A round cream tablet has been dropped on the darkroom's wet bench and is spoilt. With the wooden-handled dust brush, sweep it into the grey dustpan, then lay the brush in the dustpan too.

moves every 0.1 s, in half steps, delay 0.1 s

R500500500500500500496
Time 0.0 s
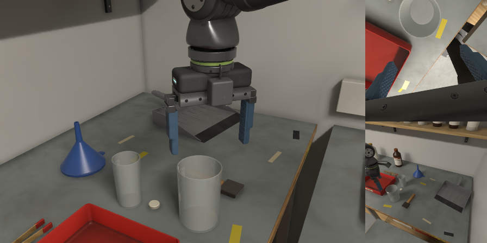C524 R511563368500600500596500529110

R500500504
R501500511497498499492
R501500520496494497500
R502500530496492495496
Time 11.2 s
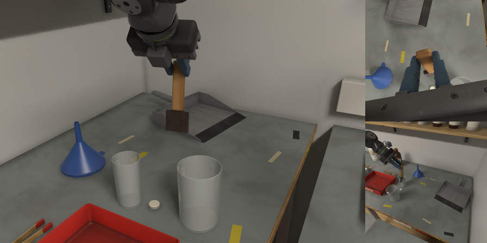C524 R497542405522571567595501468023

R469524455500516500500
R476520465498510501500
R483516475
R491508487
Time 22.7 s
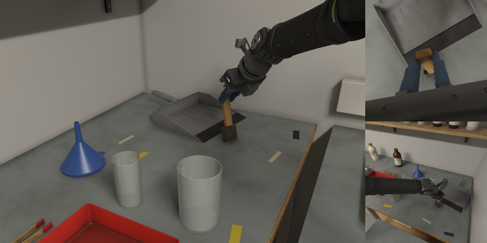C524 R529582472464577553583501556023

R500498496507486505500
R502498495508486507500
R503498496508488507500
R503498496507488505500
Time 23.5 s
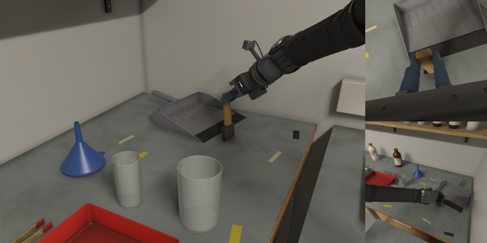C524 R529581470446566552569500572023

R499500498504492505500
R500500500502494504500
hold
R500500500500500500500
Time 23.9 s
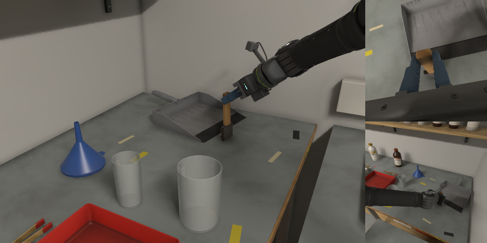C524 R529581470440563550564501577023

R500500500
hold
hold
R496500502
R492500506501500502500
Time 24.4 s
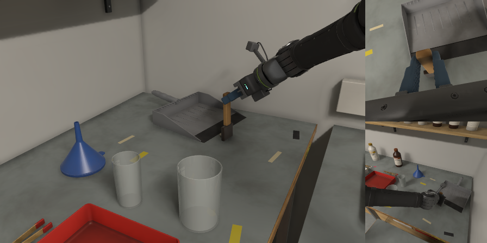C524 R529581470440563550564501577023

R493502508504500505500
R493500508506500508500
R494500505506500508500
R494500505505500506500
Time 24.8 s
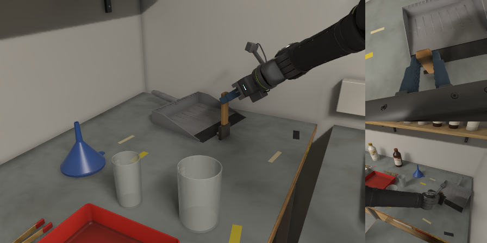C524 R528581472438560551564501577023

R492500506504500505500
R492502506
hold
R499500503
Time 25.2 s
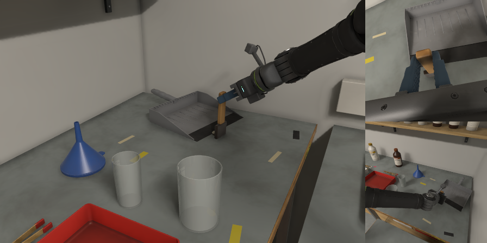C524 R526581473436556553564501577023

hold
hold
hold
R507498492503502501500
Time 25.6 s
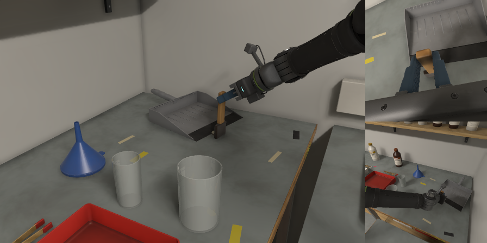C524 R526581473436556553564501577023

R518498482504502503500
R530496470504504505500
R539496461505504506500
R543498457505504506500
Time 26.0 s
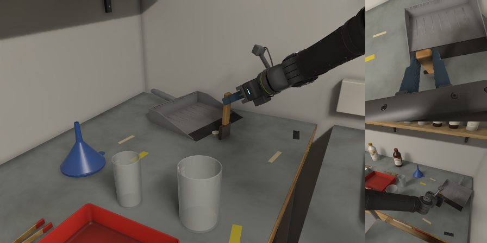C524 R531581468436553556566500575023

R544502458503504505500
R534502465502504504500
R523504478504502503500
R511502490
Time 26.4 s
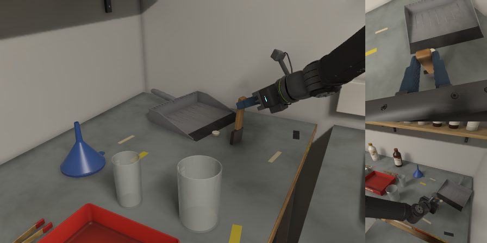C524 R539581460436549559568500573023

hold
R500500500
hold
R489500510
R432500562
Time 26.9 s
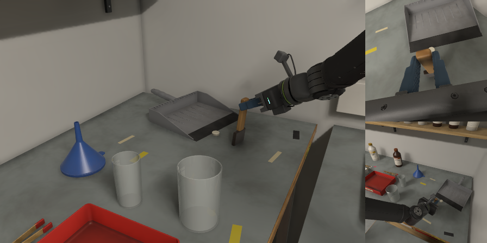C524 R540581460436548559568500573023

R379502608
R407504579500502500500
R470500526
hold
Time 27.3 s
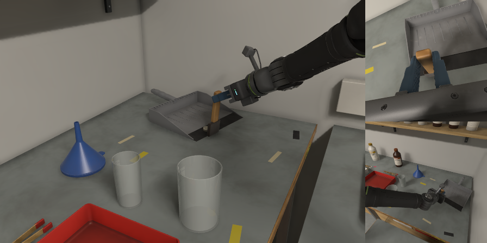C524 R522581475436549559568500573023

hold
R495498504499500498500
R491496509
R486496513496500497500
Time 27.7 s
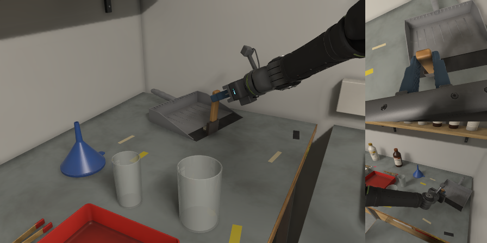C524 R521581476436549560568500573023

R486494518496500495500
R483494520496500495500
R478494520496500495500
R476494523496500495500
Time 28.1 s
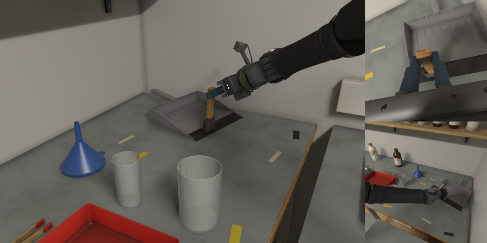C524 R518580480438553558568500573023

R477494525496500495500
R477496525496500497500
R477496525498500496500
R477500522496500495500
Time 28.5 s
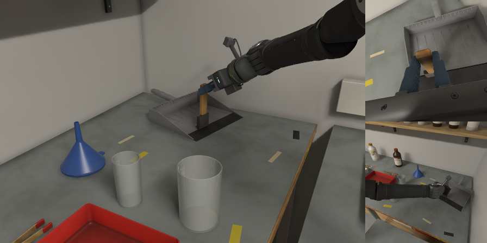C524 R513579485439556556568501573023

R478502520496500495500
R484502517
R488500512499500498500
R495500507
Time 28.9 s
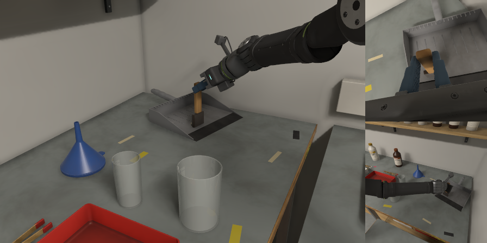C524 R509579489441559555568500573023

hold
R500500500
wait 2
R494500505500502500500
R488502512499506498500
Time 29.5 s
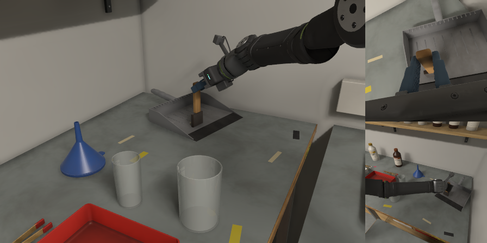C524 R508579490441560554568500573023

R482502518499508498500
R477500522500508500500
R475502526
R476500528
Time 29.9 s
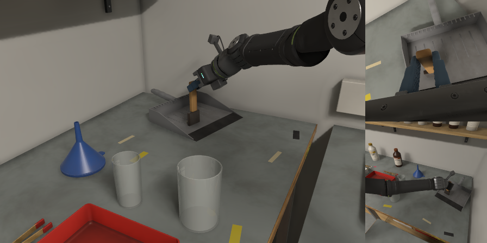C524 R504580493444561557572500570023

R477500527499500498500
R478498524
R480498519
R485500514
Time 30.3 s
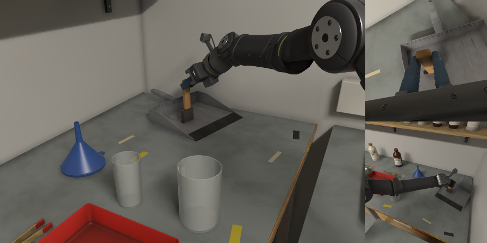C524 R499580499445562557572500569023

R491500509
hold
hold
hold
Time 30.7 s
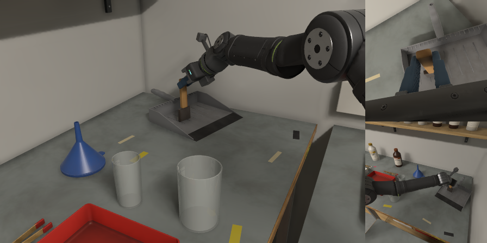C524 R497580501445561557572500569023

R501490497501498497500
R501482493501494493500
R499480489505488484500
R498486487509484478500
R497490486512480474500
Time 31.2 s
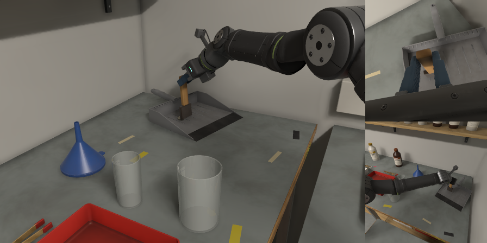C524 R497577500446564555568494573023

R498496487511480472500
R498500487511480472500
R498502487509478473500
R499504489509478473500
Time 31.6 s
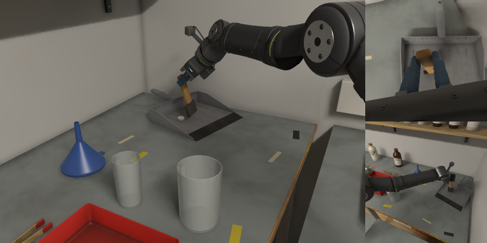C524 R497576497452569553554475581023

R499508489509478473500
R500510491509478473500
R501510493509480473500
R502512490509480473500
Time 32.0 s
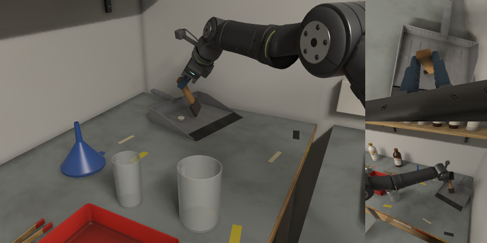C524 R497577495457575551533460586023

R502512490509478473500
R503514492506478472500
R503516492506478472500
R503518492507478474500
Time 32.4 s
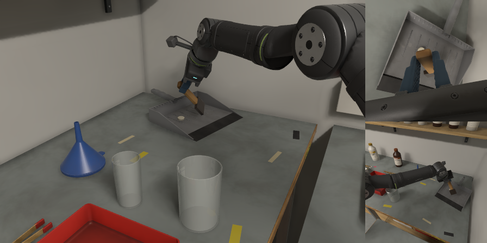C524 R497580493465580549509450586023

R505518491507478474500
R504520494506478472500
R505520496506478472500
R504522494506478472500
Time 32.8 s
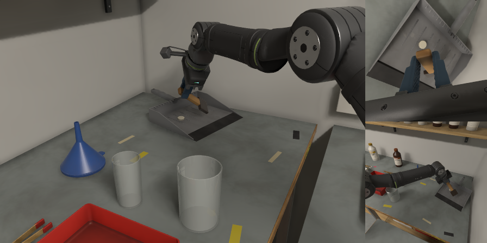C524 R498584491474583549484446583023

R504520494507478474500
R505520496505478473500
R506520495505478473500
R506522495505478473500
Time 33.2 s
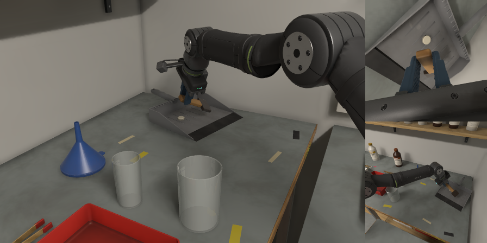C524 R499588490483586549459449575023

R507522496505478473500
R507522496504478471500
R505520497504478471500
R506520499505478473500
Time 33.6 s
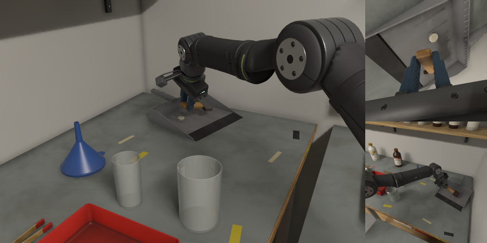C524 R501593489492587549437457565023

R506522499505480473500
R506522499504480471500
R504522498501478470500
R504520500501478470500
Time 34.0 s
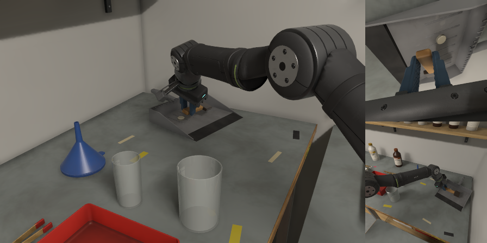C524 R502598489502586551420471552023

R504520500502478472500
R505524502502480472500
R504522503502482472500
R500522504501486479500
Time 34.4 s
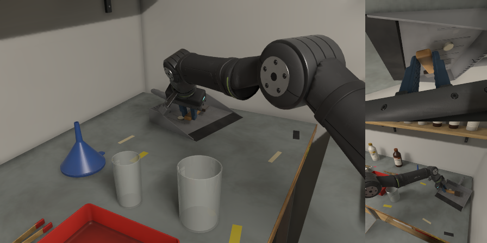C524 R503603489512584553408489537023

R498520505500490487500
R500516504
R498512501
R498510501
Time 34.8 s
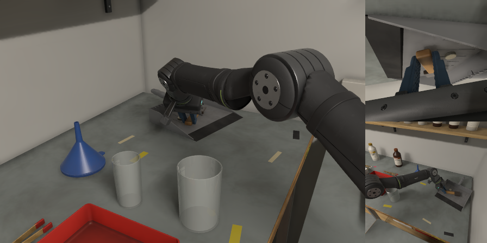C524 R503607490517582555405500530023

R498506501
R498502501
hold
hold
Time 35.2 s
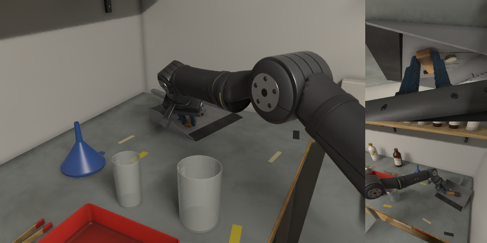C524 R502608490517582555405500530023

hold
R500500500500500500515
hold
hold
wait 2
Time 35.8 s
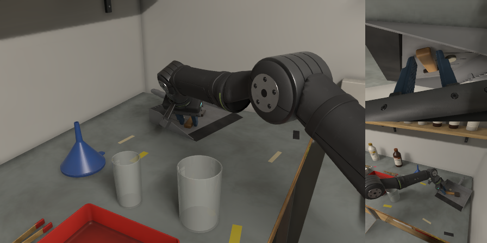C524 R502608490517582555405500530038

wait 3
R500488496
R498476492
R499462485
R499456476500500500509
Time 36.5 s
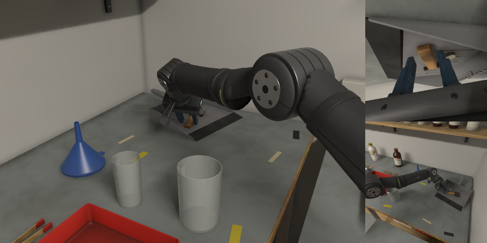C524 R502606489517582555405500530038

R500442464
R500440455499500498531
R502438450
R502442445500500500538
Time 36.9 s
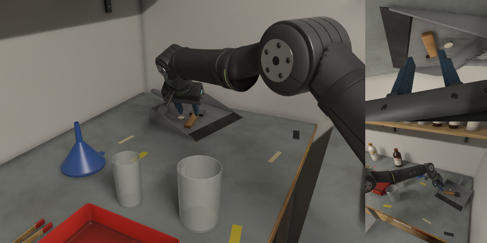C524 R502594482517582555405500530052

R506446439
R507446432498500501515
R508448429
R509454433499500498505
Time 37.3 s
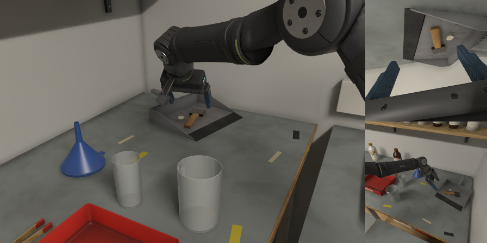C524 R503582468517582555404499530105

R510460439
R508472454
R505480464
R505484473
